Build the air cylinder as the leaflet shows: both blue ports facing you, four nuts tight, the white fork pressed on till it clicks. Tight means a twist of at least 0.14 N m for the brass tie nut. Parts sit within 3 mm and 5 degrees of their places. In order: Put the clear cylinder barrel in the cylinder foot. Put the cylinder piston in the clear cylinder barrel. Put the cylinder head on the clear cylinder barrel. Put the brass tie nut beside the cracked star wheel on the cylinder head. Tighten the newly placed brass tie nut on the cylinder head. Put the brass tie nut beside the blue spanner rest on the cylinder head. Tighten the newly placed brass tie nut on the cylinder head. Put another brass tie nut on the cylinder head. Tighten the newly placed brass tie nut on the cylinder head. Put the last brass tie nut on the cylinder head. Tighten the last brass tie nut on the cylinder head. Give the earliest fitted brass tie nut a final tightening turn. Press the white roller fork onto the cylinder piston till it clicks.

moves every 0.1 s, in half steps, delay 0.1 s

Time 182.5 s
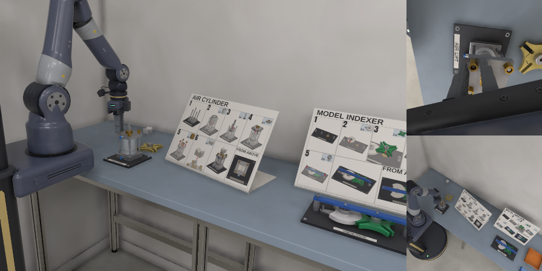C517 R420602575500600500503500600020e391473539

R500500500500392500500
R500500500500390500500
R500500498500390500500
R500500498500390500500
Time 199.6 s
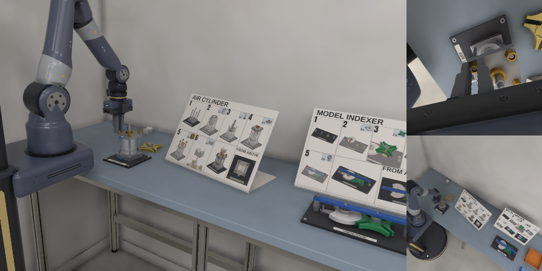C517 R419603575499600500559501581012e391473540

R506500497498558498500
R506500497498534498500
hold
hold
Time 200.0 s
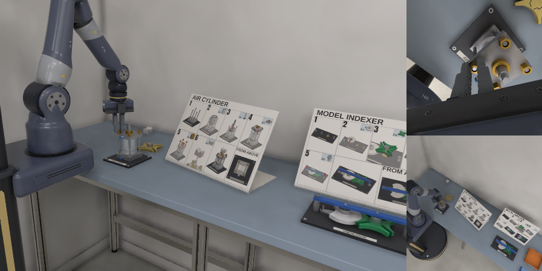C517 R419603575499600500585500552012e391473540

R506500497498520498500
R506500497498542498500
R504500496498550498500
R504500496498550498500
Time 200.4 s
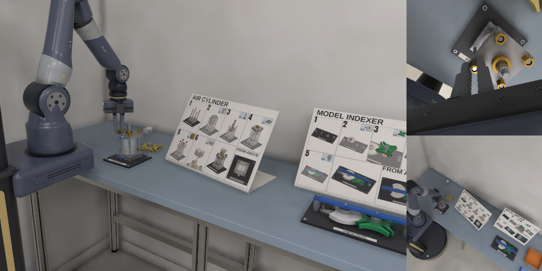C517 R419603575499600500593500538012e391473540

R505500494498548498500
R505500494498550500500
R505500494498550500500
R503500494498546500500
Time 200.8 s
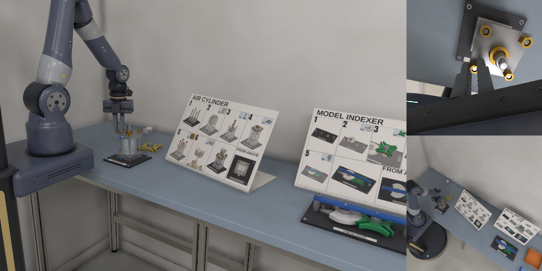C517 R420603575500600500600500500012e391473540

R503500494498528500500
hold
hold
R502500496498514500500
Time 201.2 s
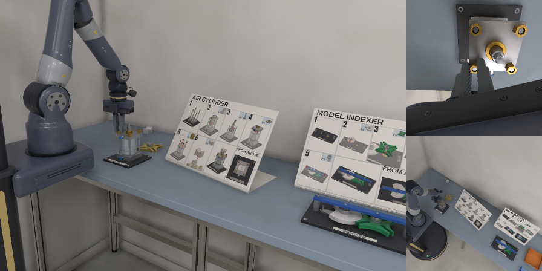C517 R420603575500600500597501477012e391473540

R502500496498528500500
R502500496498532500500
R502500496498532498500
R502500496498520498500
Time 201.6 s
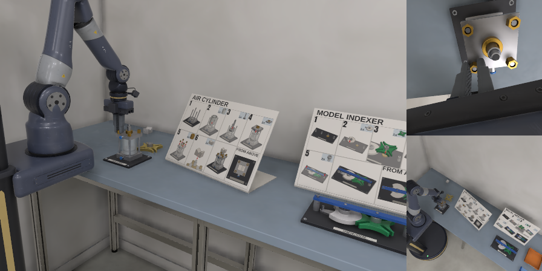C517 R420603575500600500592501461012e391473540

hold
R502500496500500500500
R500500496500498500500
hold
R500500496500498500510
